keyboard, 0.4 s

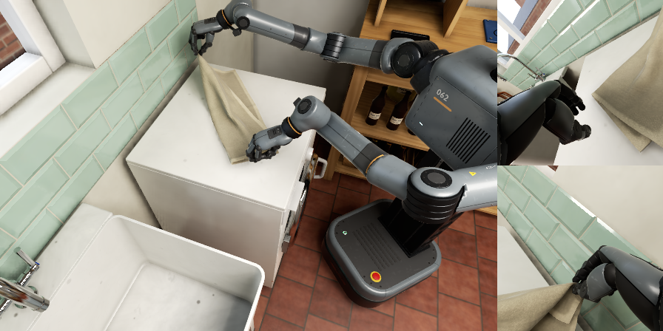R -198 655 1033, -36 93 -3, -93 -36 -4, 0, tips 16 36 124, 24 53 125, 6 51 126, -14 43 56. L 31 757 614, -13 99 -2, 98 13 16, 30, tips 17 -24 124, 26 -70 125, 6 -70 125, -13 -40 67. Camera 825, -1 80 60, 100 2 0

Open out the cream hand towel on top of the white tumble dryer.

L> d1 f1 w6 e1 j1
